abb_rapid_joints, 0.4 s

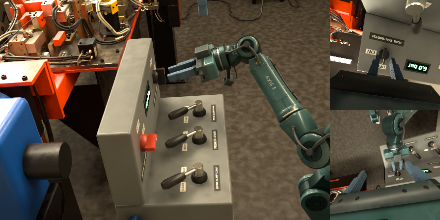R joints 120 22 -94 78 -64 103 -121, 473 -86 1218, 0 0 -100, 0 100 0, 110. L joints 31 -5 -48 101 -35 -74 48, 564 -32 1048, 97 0 -26, 0 100 0, 28. Torso joints 430. Camera 456 944 1593, 12 -82 -56, -99 -7 -11
T_ROB_R: MoveAbsJ [120.1,21.6,-93.7,78.3,-63.9,102.7,-121.3], vmax, fine, tool0;
T_ROB_R: g_MoveTo 110.0;
T_ROB_L: MoveAbsJ [31.5,-5.4,-48.0,100.5,-35.4,-74.3,47.7], vmax, fine, tool0;
T_ROB_L: g_MoveTo 28.0;
Set_torso [429.9];

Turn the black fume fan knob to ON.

T_ROB_L: MoveAbsJ [33.3,-6.2,-46.9,95.8,-34.7,-71.2,48.7], vmax, fine, tool0;
